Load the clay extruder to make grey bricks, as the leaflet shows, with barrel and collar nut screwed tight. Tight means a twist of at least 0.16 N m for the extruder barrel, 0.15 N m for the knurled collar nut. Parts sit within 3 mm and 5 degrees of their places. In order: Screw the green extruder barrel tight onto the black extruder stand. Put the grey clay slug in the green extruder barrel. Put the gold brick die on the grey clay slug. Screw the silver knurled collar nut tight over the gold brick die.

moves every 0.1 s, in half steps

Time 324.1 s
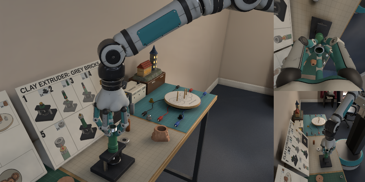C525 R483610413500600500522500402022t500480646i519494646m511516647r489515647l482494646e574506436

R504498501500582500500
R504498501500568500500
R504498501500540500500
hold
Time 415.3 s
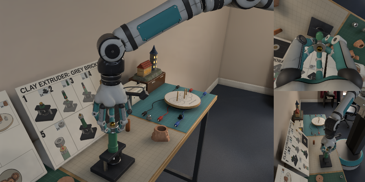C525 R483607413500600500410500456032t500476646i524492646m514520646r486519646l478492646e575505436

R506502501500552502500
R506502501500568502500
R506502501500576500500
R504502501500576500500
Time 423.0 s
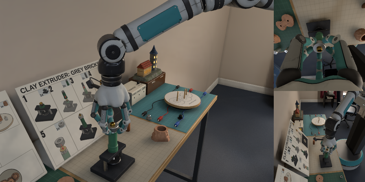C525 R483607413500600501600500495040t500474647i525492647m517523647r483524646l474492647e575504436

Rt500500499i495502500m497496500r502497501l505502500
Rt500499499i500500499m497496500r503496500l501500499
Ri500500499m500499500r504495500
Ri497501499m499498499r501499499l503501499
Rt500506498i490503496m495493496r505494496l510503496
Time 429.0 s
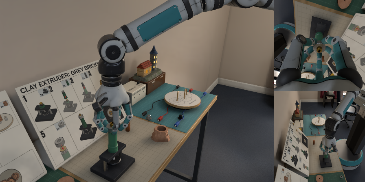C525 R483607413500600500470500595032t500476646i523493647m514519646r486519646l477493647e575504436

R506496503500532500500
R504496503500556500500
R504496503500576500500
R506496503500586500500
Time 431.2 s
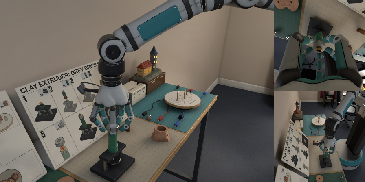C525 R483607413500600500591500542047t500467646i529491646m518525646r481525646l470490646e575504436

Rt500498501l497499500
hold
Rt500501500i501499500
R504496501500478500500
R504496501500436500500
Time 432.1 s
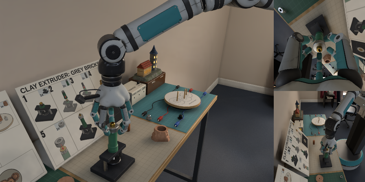C525 R483607413500600501532499595050t500467647i532490647m519527647r480527647l468490646e575504436

R502496502500400500500
R502496502500400500500
R504498501500400500500
R506498501500400500500
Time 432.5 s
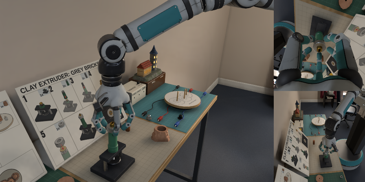C525 R483607413500600501457499590050t500467647i532490647m519527647r480527647l468490646e575504436

R504496501500398500500
R504496503500398500500
R504498503500400498500
R504496501500400498500
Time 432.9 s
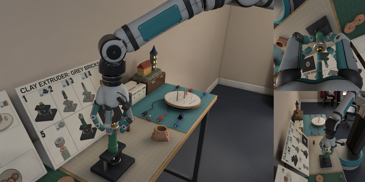C525 R484607413500600501406500535050t500467647i532490647m519527647r480527647l468490646e575504436

R502496500500398500500
R502496500500398500500
R504498503500400500500
R504498501500400500500
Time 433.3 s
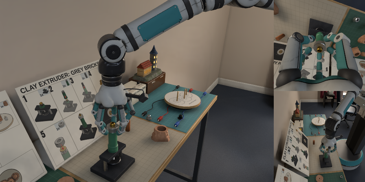C525 R483607413500600501409500460050t500467647i532490647m519527647r480527647l468490646e575504436

R504498501500400500500
R504498501500398500500
R502498502500398500500
R502496502500400500500
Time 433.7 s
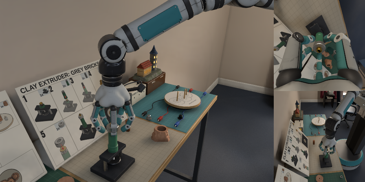C525 R483607413500600500454500411050t500467647i532490647m519527647r480527647l468490646e575504436

R504498503500400500500
R504498501500400500500
R504498501500400500500
R504496501500398500500
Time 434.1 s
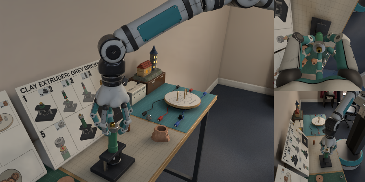C525 R483607413500600500538500407050t500467647i532490647m519527647r480527647l468490646e575504436

R504496501500398500500
R504498503500400500500
R504498503500400500500
R502496502500398500500
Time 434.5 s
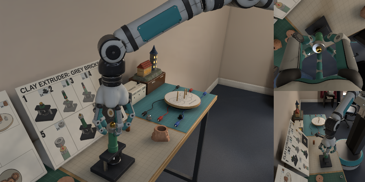C525 R483607413500600500592500460050t500467647i532490647m519527647r480527647l468490646e575504436

R502496500500422500500
R504498501500464500500
hold
R504496503500500502500
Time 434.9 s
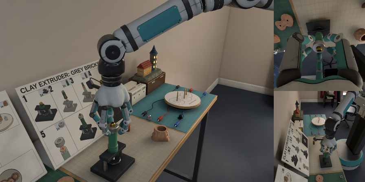C525 R483607413501600500600499495050t500467647i532490647m519527647r480527647l468490646e575504436

hold
hold
Rt500503500i497501500m498497500r502497500l503501500
Rt500505500i495502500m497496500r503496500l504501500
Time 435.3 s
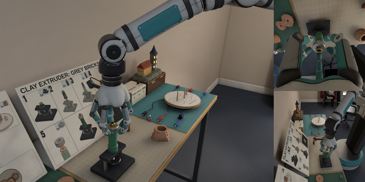C525 R483607413500600500600500495049t500467646i531490647m519526647r480527647l469490646e575504436

Rm497496500r503496500l504501500
Rt500505500i495502500m497496500r503496500l504501500
Rt500505500i495501500m497496500r503496500l504501500
Rt500505500i495501500m497496500r503496500l504501500
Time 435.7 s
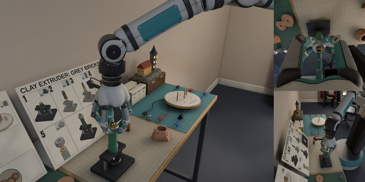C525 R483607413500600500600500495037t500473647i525492647m515521647r484522647l473491646e575504436

Rt500499500i495501500m497495500r503496500l504501500
Ri497501500m500499500r500499500l500499500
Rt500506497i494502497m496495497r504494497l506502497
Rt500512495i488504493m492489493r508489493l512504494
Rt500514494i483506490m490486490r511486490l517506491
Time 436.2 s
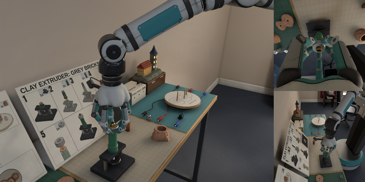C525 R483607413500600500600500495033t500474646i523492647m513519647r485520647l475492646e575504436

Rm490486491r511486491
Ri484505492
R504496501500508500500
R504496503500522500500l516505493
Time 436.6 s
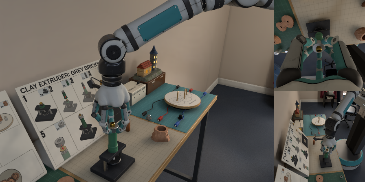C525 R483607413500600500599500490032t500475646i522492646m514518646r486519646l475492646e575504436

R506496503500540500500
R506496503500558500500
R506496503500568500500
R506498503500572500500
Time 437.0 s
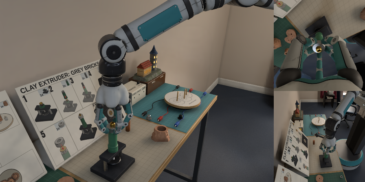C525 R483607413500600500589500454032t500475646i522492646m513518646r486519646l475492646e575503436

R506498503500572500500
R504496503500572500500
R504496503500556500500
R503496505500526500500
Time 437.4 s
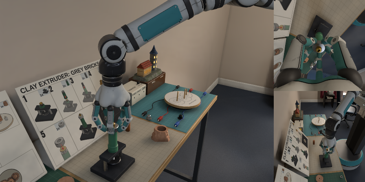C525 R483607413500600500554500416032t500475646i522493646m513518646r486520646l475492646e575503436

hold
hold
R506498503500514500500
R506498503500532500500
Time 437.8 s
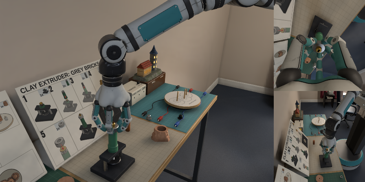C525 R483607413500600500549500413032t500475646i522493646m513518646r486520646l475492646e575503436

R506498503500550500500t500513494i486506492m490488492r509486492l517504492
R506496503500564500500
R506496503500572500500
R506496503500572500500
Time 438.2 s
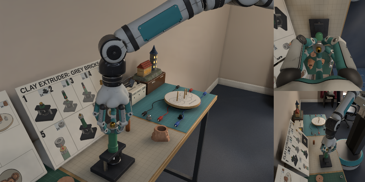C525 R484607413499600500499500400032t500476646i522494646m512519646r485520646l475492646e575503436

R506496503500572500500
R504496503500566500500i486504493m491486492r511486491
R503496505500540500500
R505496505500514500500
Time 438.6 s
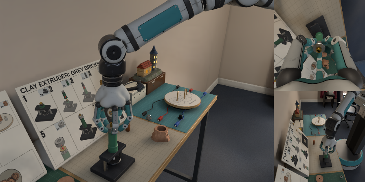C525 R483607413499600500461500408032t500476646i522494646m513519646r485520646l475493646e575503436

hold
hold
R504498503500514498500
R504498503500534500500
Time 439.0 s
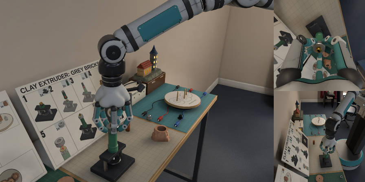C525 R483607413500600500453500412032t500476646i522494646m513519646r486520646l476493646e575504436

R504498503500556500500i486503493l516505491
R504498503500574500500
R506496503500584500500
R506496503500578500500
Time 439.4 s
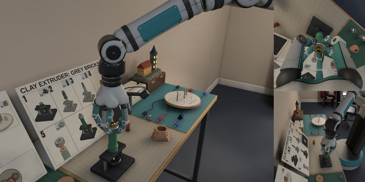C525 R483607413500600500418500443032t500476646i522493646m514519646r486521646l476493646e575504436

R506496503500548500500
R506496503500518500500
hold
hold
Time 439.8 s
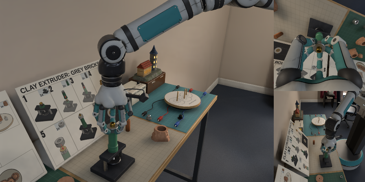C525 R483607413500600500407500463032t500476646i522493646m514519646r486521646l476493646e575504436

R504496503500514500500
R504496503500532500500i486505493m489487492l516503492
R504496503500556500500r510484491
R504498503500574500500
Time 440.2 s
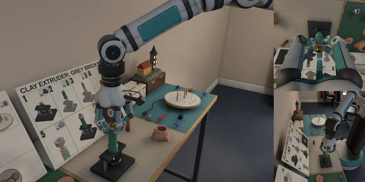C525 R483607413500600500401500487032t500476646i522494646m514519646r486520646l476493646e575504436

R504498503500582500500
R504498503500580500500
R506498503500550500500
hold
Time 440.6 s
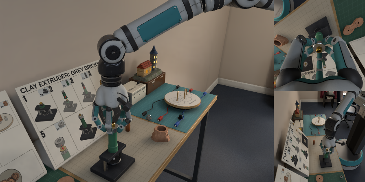C525 R483608413500600500408500538032t500476646i522494646m514519646r486520646l476493646e575504436

hold
hold
R504496503500516500500
R504496503500532500500
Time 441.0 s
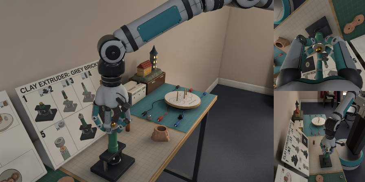C525 R483608413500600500412500547032t500476646i522494646m514519646r486520646l476493646e575504436

R506496503500544500500
R506496503500552500500
R506496503500556500500
R504496503500552500500
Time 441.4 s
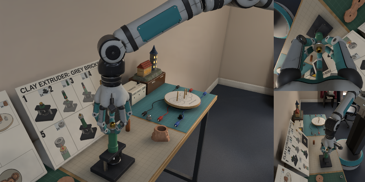C525 R483608413500600500436500577032t500476646i523494646m514519647r486520646l476493646e575504436

R504496503500532500500
Rm488486491l515505493
R506496503500502500500
hold
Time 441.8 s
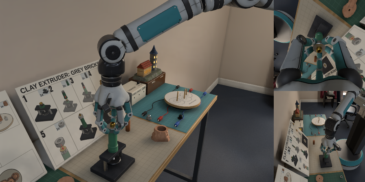C525 R483608413500600500444500583032t500476646i523494646m514519646r486520646l476493646e575504436

Rm488487491
R506496503500502500500
R506496503500514500500
R506496503500528500500
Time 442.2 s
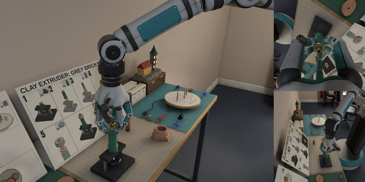C525 R483608413500600500451500587032t500476646i523494646m514519646r486520646l476493646e575504436

R505496505500542500500
R505496505500552498500
R505496505500556498500
R506498503500554500500
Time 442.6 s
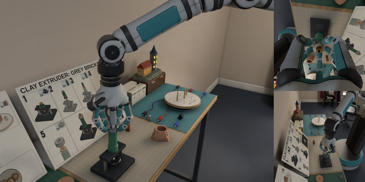C525 R483608413500600500488500599032t500476646i523493646m513519646r486520646l476493646e575504436

R506498503500534500500
hold
hold
R506496503500514500500
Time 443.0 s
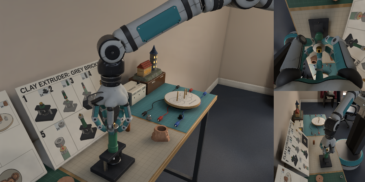C525 R483608413500600500500500600032t500476646i523493646m513519646r486520646l476493646e575505436

R505496505500532500500
R505496505500544500500
R505496505502552500500
R506496503502556500500
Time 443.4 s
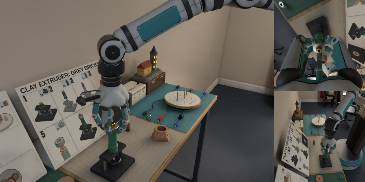C525 R483608413500600500535500594032t500475646i522493646m513519646r486520646l476492646e575504436

R506496503500554500500
R504496503500532500500
R504496503500510500500
hold
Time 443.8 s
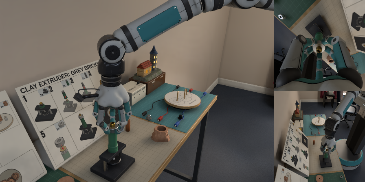C525 R483608413500600500553500585032t500476646i522493646m513519646r486520646l476492646e575504436

hold
R506496503500516500500
R506496503500532500500
R506496503500544500500
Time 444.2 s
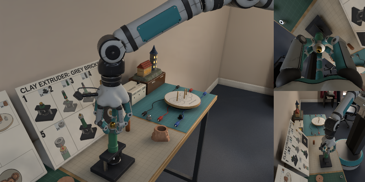C525 R483608413500600500566500575032t500475646i522493646m513519646r486520646l476492646e575504436

R506496503500552500500
R506496503500556500500
R506498503500554500500
R506498503500534500500t500513493i487505493
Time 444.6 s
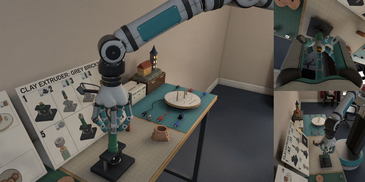C525 R483608413500600500590500544032t500475646i522493646m513519646r486520646l476492646e575504436

hold
hold
R504496501t500510496i490504496m491490494r508489494l512504495
Rt500504498i497501498m497497498r503496498l504501498
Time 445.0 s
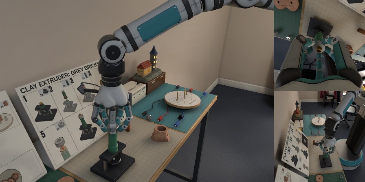C525 R483608413500600500591500542032t500475646i523493646m513519646r486520646l475492646e575504436

Rt500499500i501500500m500501500r499500500l499500500
R504496501500492500500
R504496501500458500500m500501500r500501500
R504498501500420500500t500499500i501500500m500501500r500501500l499500500
